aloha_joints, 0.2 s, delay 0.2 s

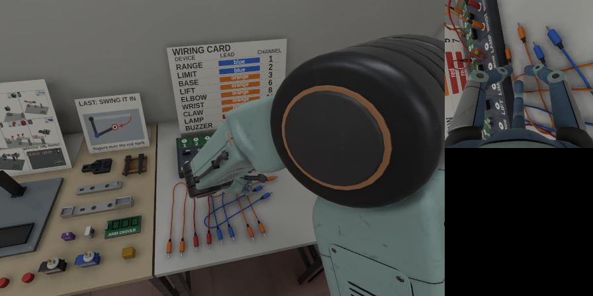R joints -27 19 121 -75 51 -40, 452 45 46, 44 -56 -70, -43 56 -71, 24, tips 0 -20 147, 17 9 147, -18 10 147. Torso joints 146. Base. Camera 63 195 598, 68 -13 -72, -19 -98 0
[-0.469, 0.324, 2.109, -1.316, 0.896, -0.702, 0.17, 0.000, -0.020, 0.147, 0.017, 0.009, 0.147, -0.018, 0.010, 0.147, 0.146, 0.000, 0.000, 0.000]

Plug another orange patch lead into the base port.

[-0.468, 0.388, 2.101, -1.473, 0.951, -0.585, 0.17, 0.000, -0.020, 0.147, 0.017, 0.010, 0.147, -0.018, 0.010, 0.146, 0.146, 0.000, 0.000, 0.000]
